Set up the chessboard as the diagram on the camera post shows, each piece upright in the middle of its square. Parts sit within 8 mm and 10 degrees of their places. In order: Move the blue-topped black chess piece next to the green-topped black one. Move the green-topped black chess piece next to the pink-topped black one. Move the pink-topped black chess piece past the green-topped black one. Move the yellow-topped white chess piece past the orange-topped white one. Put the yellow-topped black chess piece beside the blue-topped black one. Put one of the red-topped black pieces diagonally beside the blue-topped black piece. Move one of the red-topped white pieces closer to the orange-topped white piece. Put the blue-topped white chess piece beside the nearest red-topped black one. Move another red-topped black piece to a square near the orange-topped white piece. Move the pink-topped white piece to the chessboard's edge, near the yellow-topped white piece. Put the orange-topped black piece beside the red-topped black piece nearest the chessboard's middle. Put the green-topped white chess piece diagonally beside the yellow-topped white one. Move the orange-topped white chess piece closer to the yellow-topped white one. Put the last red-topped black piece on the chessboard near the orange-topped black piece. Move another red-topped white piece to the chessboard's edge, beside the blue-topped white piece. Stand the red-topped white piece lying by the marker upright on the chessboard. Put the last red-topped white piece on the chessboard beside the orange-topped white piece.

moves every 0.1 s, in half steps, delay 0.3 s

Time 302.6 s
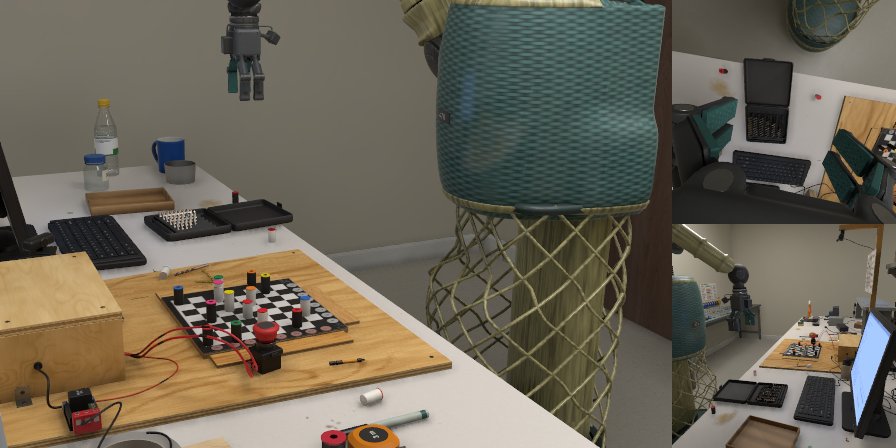C518 R448573716500600500533500405112e494451807

hold
B500500504
B500500515
B500500529
R500500494 B500500542
B500500553
R502500496 B500500562
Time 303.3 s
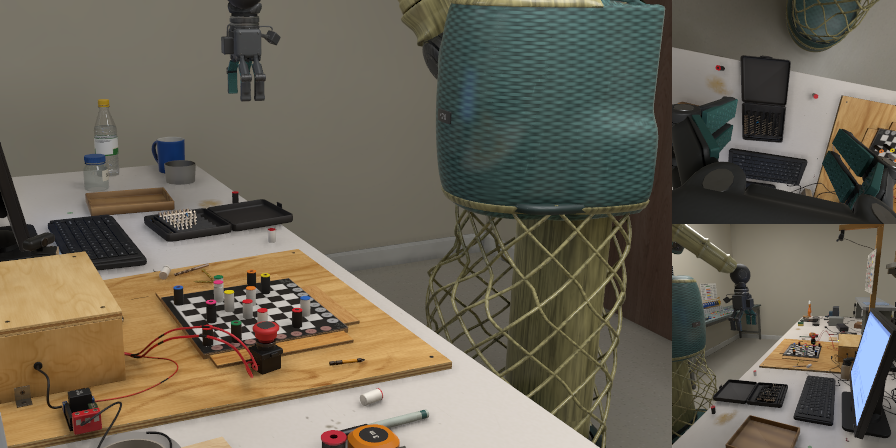C518 R449573709500600499537499407112e491451802

B500500569
B500500572
B500500571
B500500568
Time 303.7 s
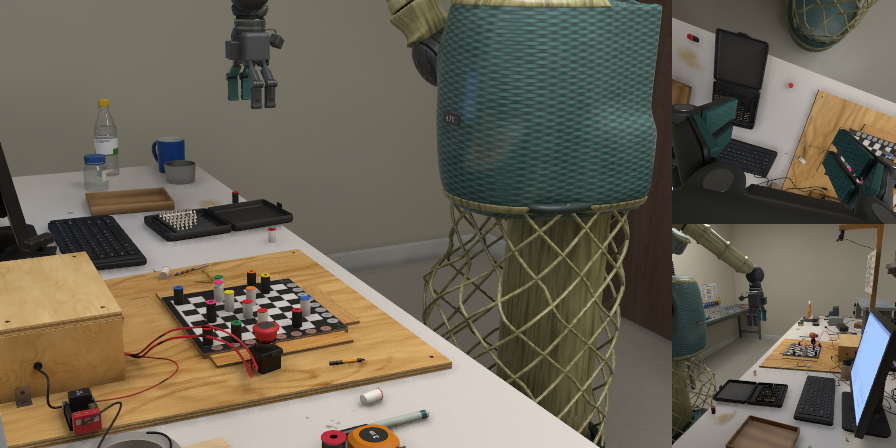C518 R459573676500600500556500417112e481451780

B500500562
B500500553
B500500541
B500500528
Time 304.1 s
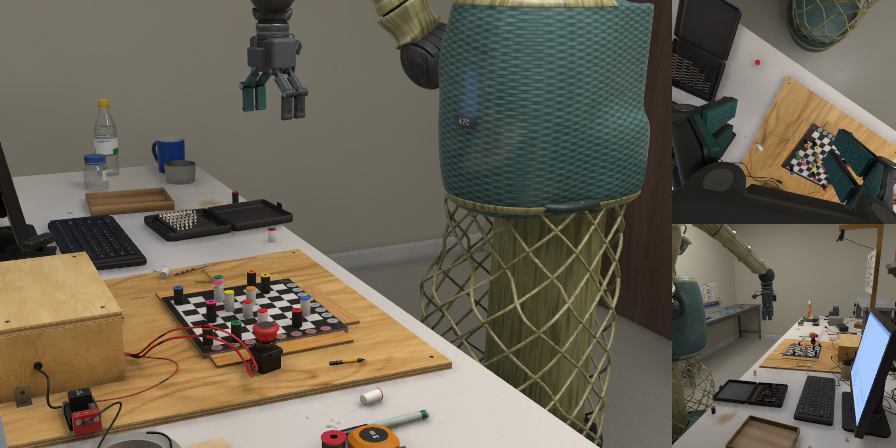C518 R472573651500600500570500428112e475451753

R500500503 B500500514
R498500504
hold
hold
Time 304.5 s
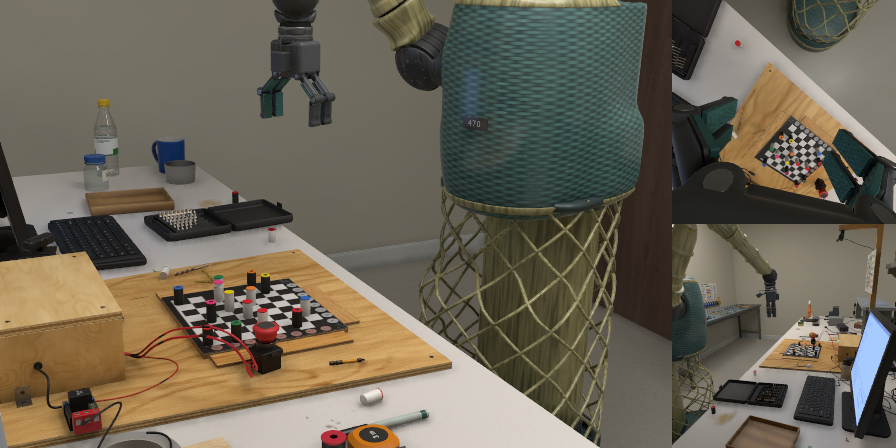C518 R481573639500600500576500435112e474451741

hold
R495506491503506497500
R487514482506512495500
R474528467509522492500
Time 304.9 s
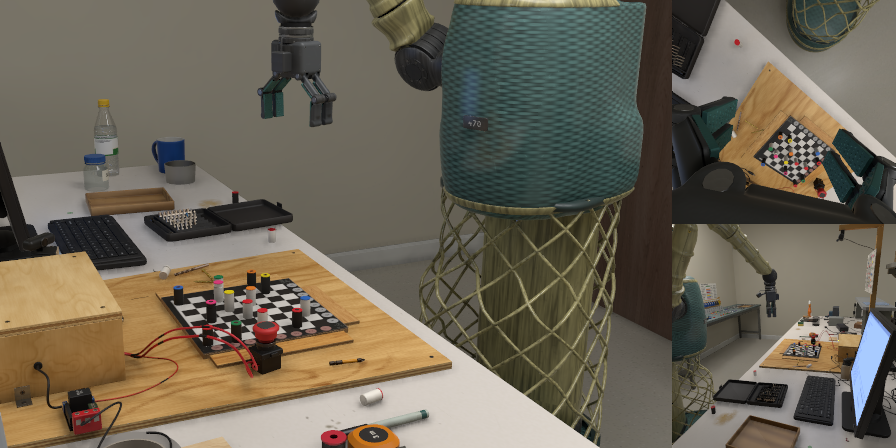C518 R480573639500600500576500435112e474451741

R465538457512532487500
R455548446514540483500e462554427
R448554437514546480500e454568423
R445558434513548478500e451578429
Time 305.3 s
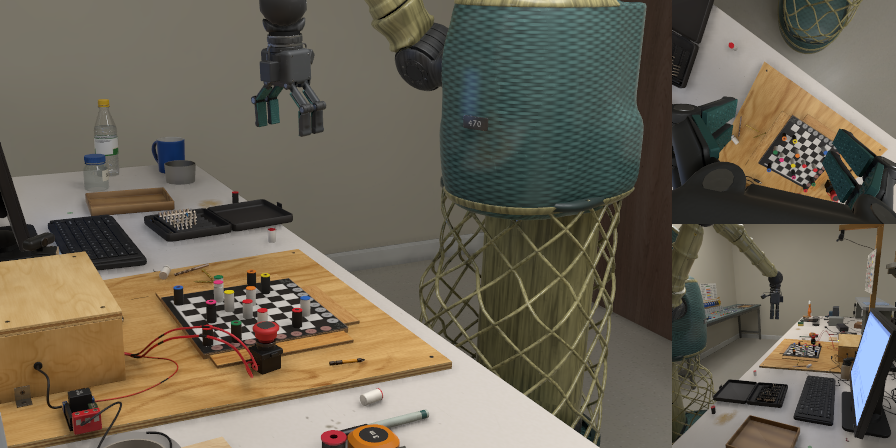C518 R475578633508600506564500423112e471456731

R445558434510546475500
R446558435507546475500
R445556437505546475500
R450552443502542477500
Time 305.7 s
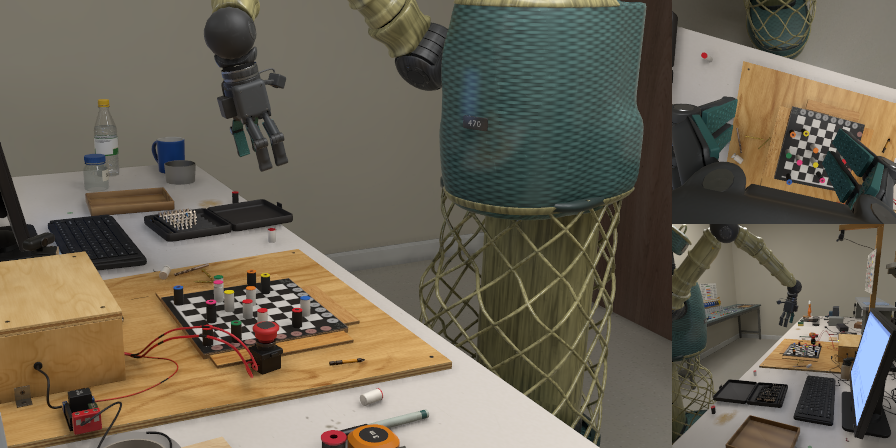C518 R463590619528595510533500406112e460473715

R458544452500536482500
R471530467498528486500e469552492
R482516479498518491500e479534500
R492506491497508497500e490516504
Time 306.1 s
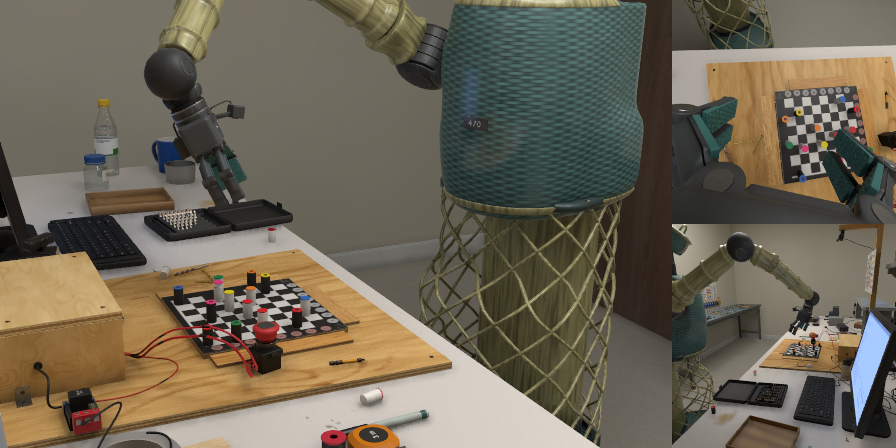C518 R452602606546589502502501400112e452491706

hold
hold
hold
R500500500
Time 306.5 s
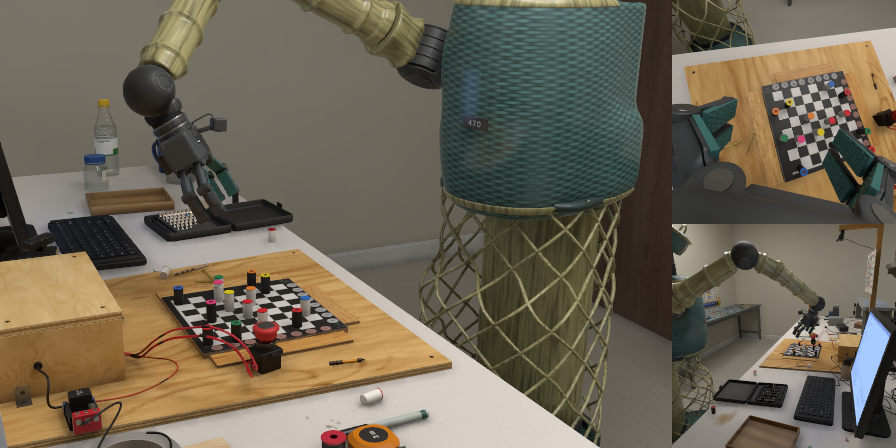C518 R450605603550586497494500400112e449496706

hold
R499504496500500500460
R494510490500500500460
R484522479500500500460
R475534469500500500460
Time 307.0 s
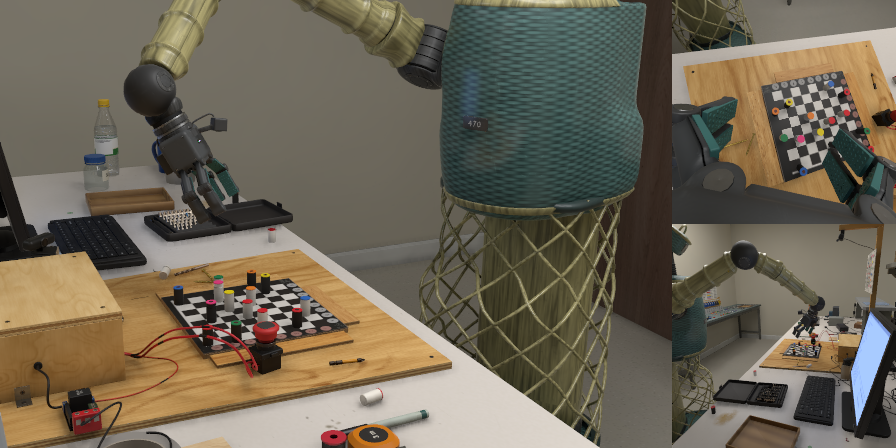C518 R449604603550587497494500400112e449496705

R469546458500500500460
R462554451500500500469
R461556449
R466550455
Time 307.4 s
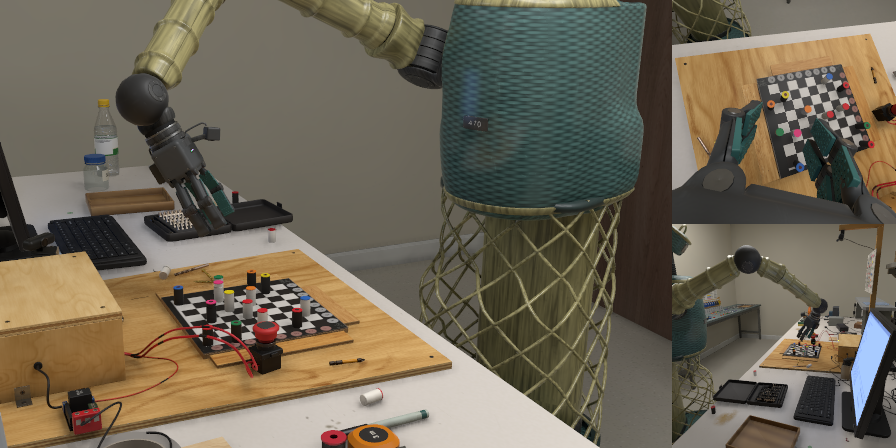C518 R445610598550586497494500400049e449505698

R474538464
R485526476
R491514487
R498504494
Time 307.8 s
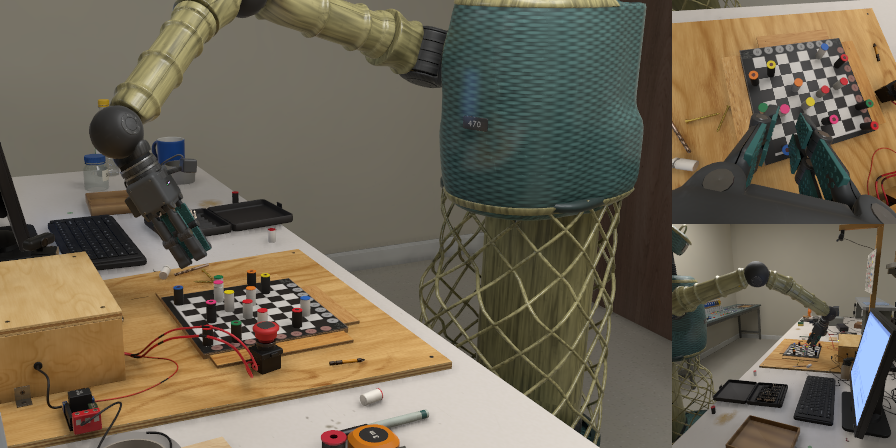C518 R436623587551586498495501400026e450520687

hold
hold
hold
R500514500
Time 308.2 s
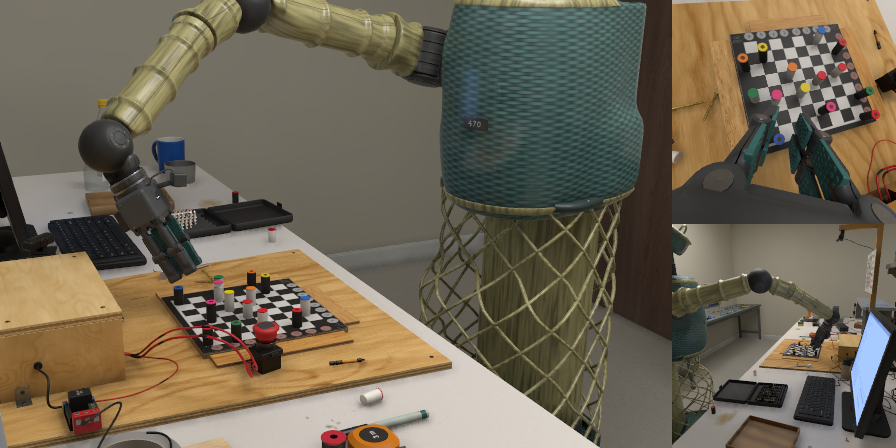C518 R435625585550586497494500400026e450522685

R500528500
R500530500e496520498
R499520498498500501487e494514502
R500510500
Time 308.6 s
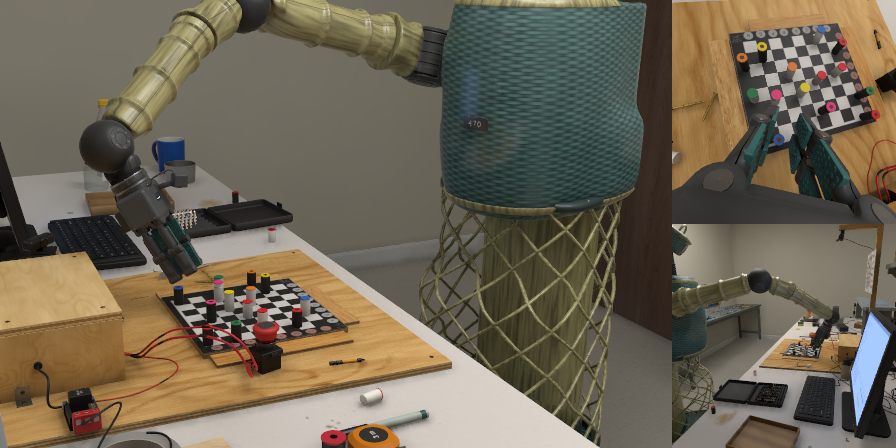C518 R435627585550586497494500400026e450524685

hold
hold
R500500500
R500490500500500500495
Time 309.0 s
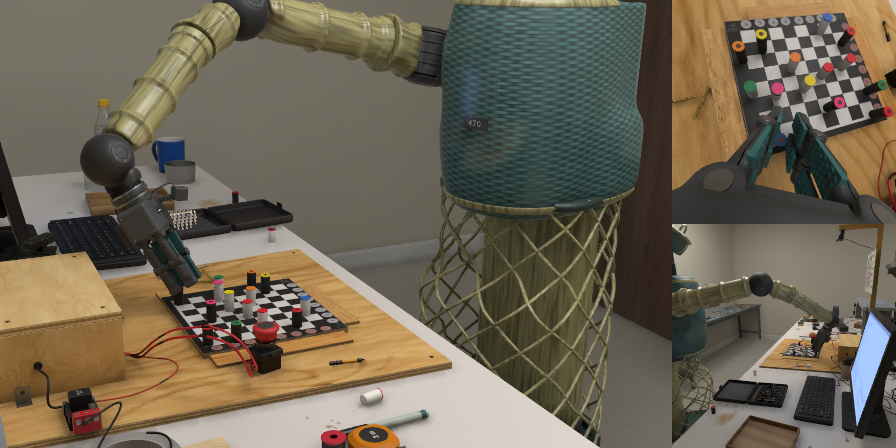C518 R435630585550587497494500400016e449526685

R500478500
R500458500
R503446497
R511448488500504500500
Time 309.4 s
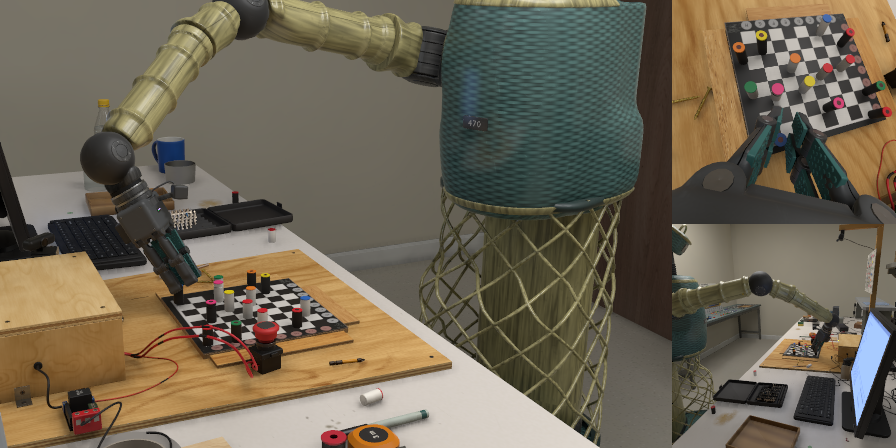C518 R435627585550587497494500400016e450525685

R520460477502510499500
R533476458500516500500
R547490441500522500500
R560496423500528500500e529496467
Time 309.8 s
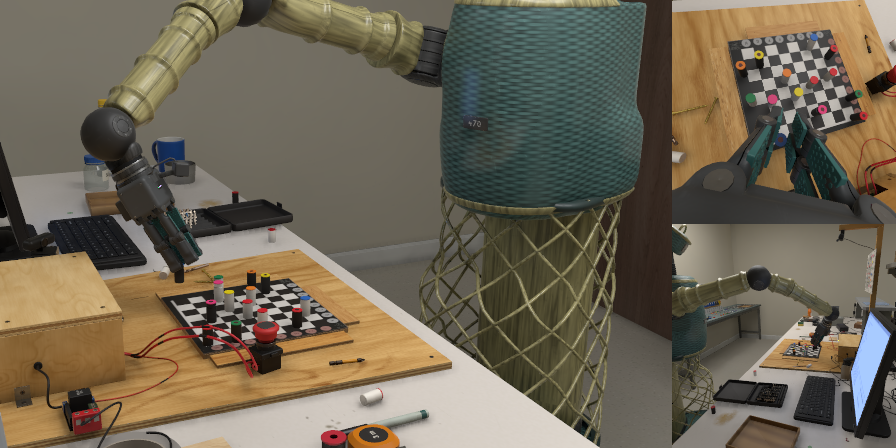C518 R437618582550587495491500400016e451518686

R565500417498532501500e529498464
R560508423498530501500
R551512434498526501500
R539514450497520500500
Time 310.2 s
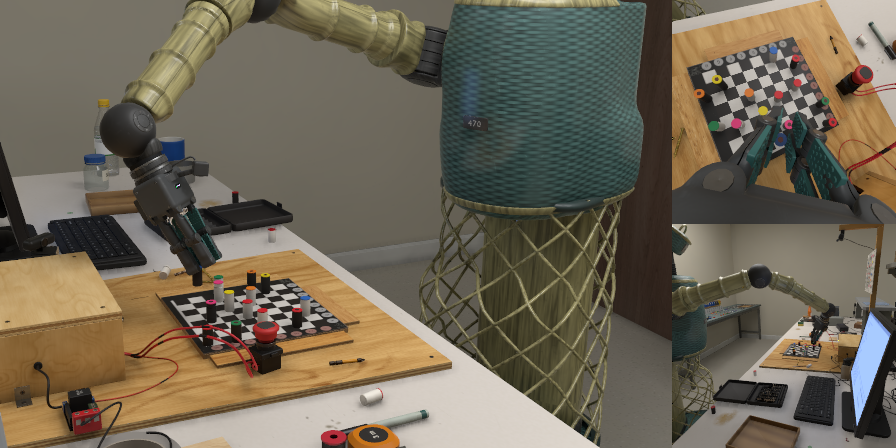C518 R449617567548587486471500404016e458517678

R525512468499512498500
R512506487500506500500
R503502497
hold
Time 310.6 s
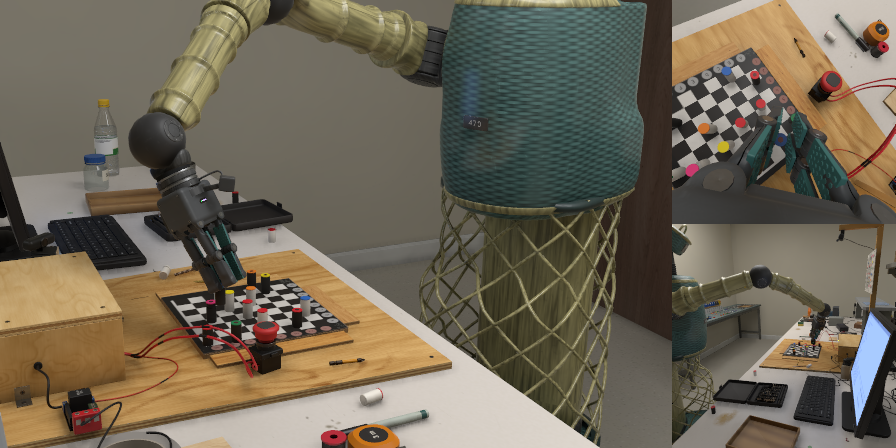C518 R458619555545587479457500410016e463518672

hold
R500514500
R500528503
R501538502
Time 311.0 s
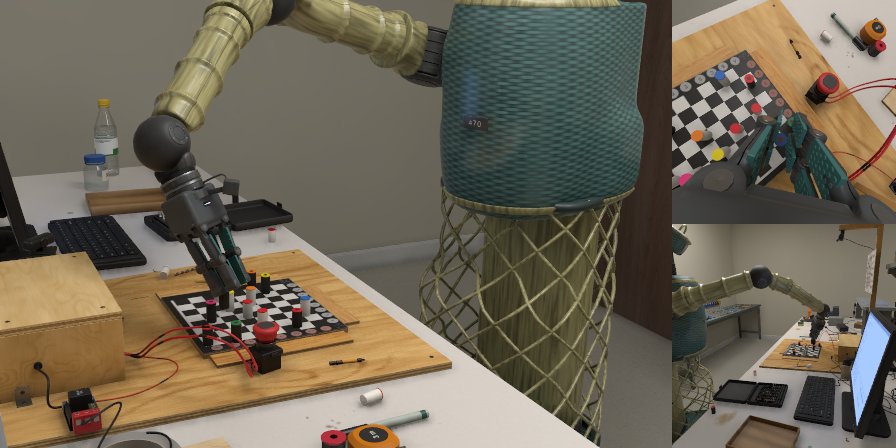C518 R459620555545587478456500410016e464518671

R500538500
R500534500
R498524501
R500512500
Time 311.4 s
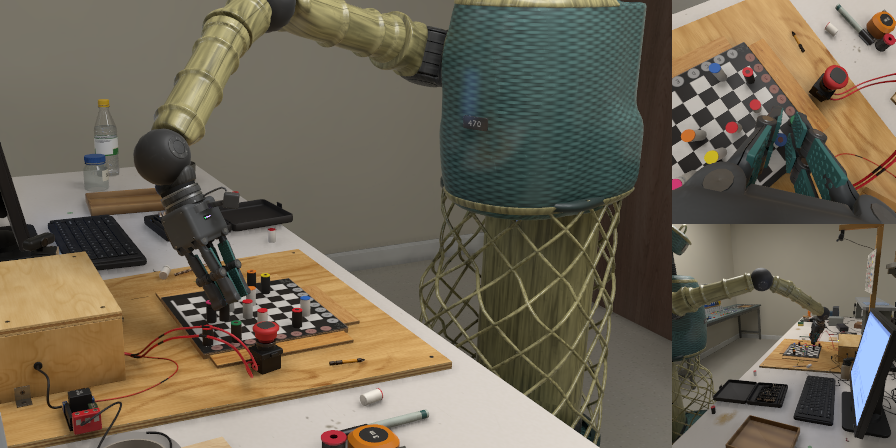C518 R459628555545587479457500410016e464522670

R503504500500500500510
R503504500500500500505
hold
hold
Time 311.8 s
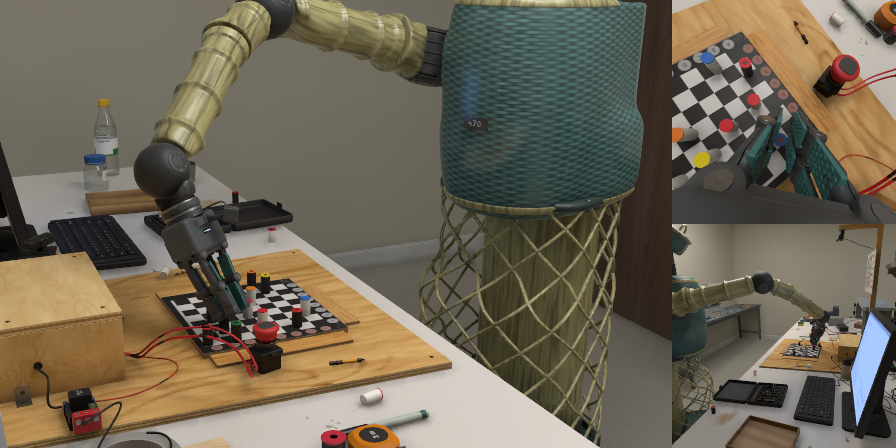C518 R458630555545587478456500410016e463524670

R500496500
R502492499
R502488499
R500480500
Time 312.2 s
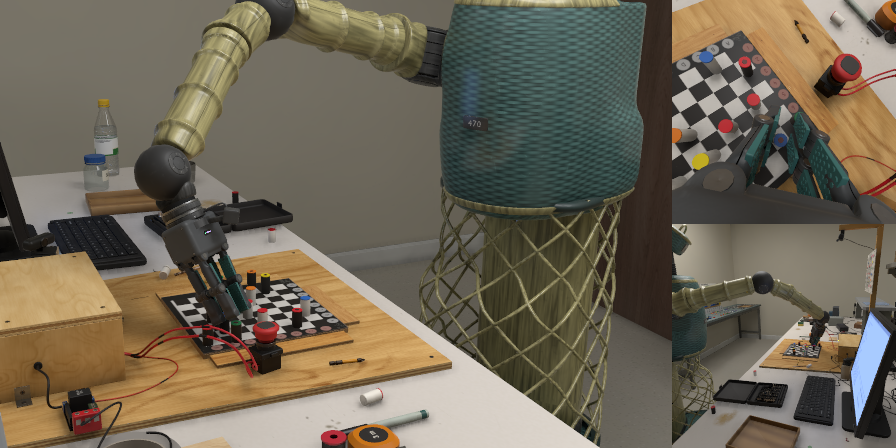C518 R458631555545587478456500410021e463525669

R500472500500500500504
R506466495
R512464487e506486500
R520460474
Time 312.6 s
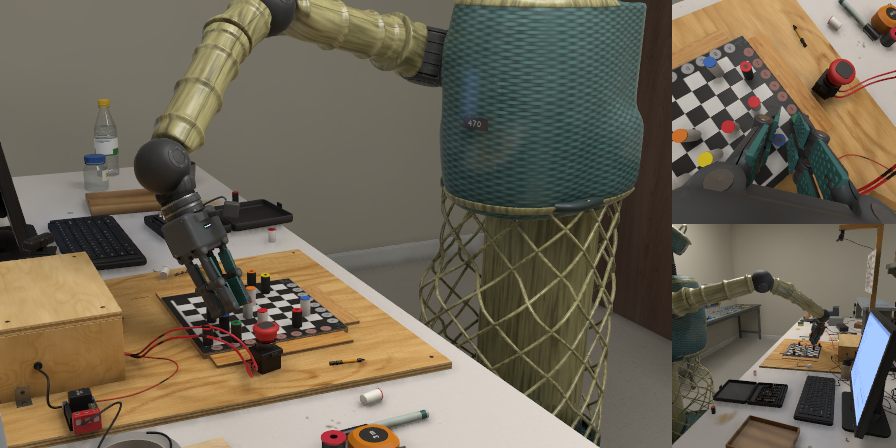C518 R458627555545587478456500410024e464522670

R522460467
R520478472
R514500483
R506506492
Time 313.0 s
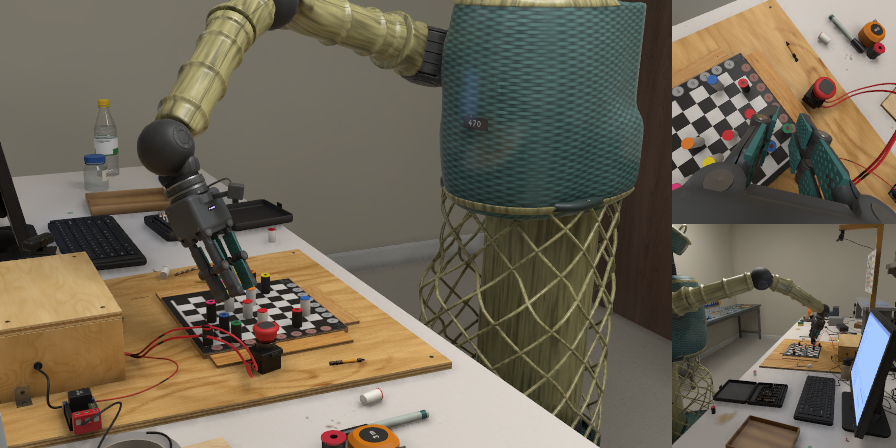C518 R462618550545587479457500410025e467519668

hold
hold
R503500500
hold
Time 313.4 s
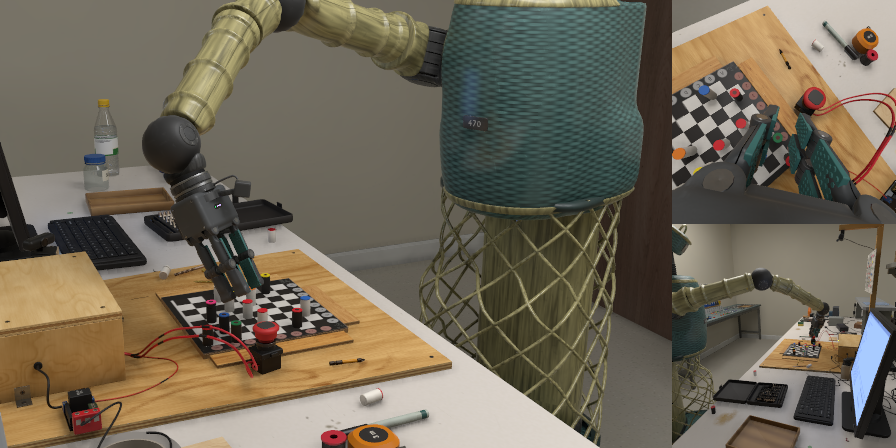C518 R464618548545587479456500410025e468520666

hold
R500514500
R500530500
R500544500
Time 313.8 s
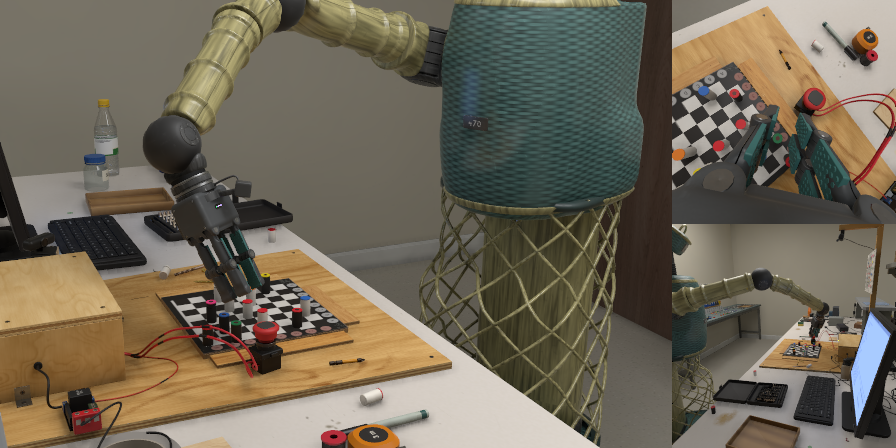C518 R464619548545587478456500410025e468520666

R500546500
R500536500
R500524500
R500512500
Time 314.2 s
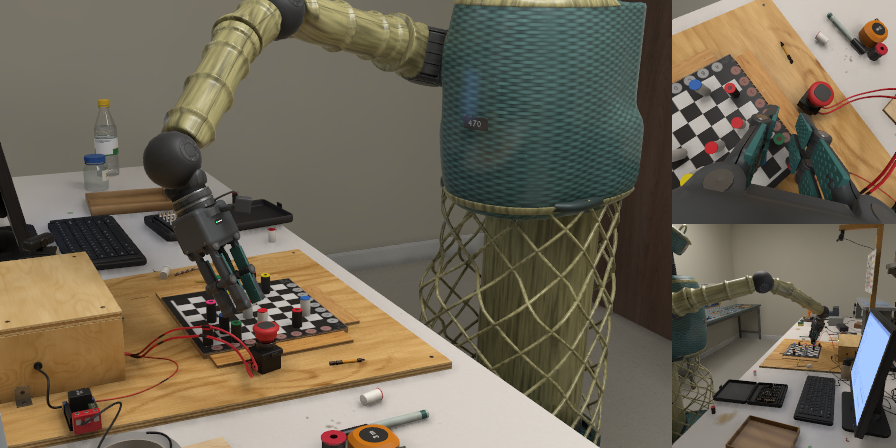C518 R464627548545587479457500410025e468526665

R500506500
hold
hold
R503500500500500500487
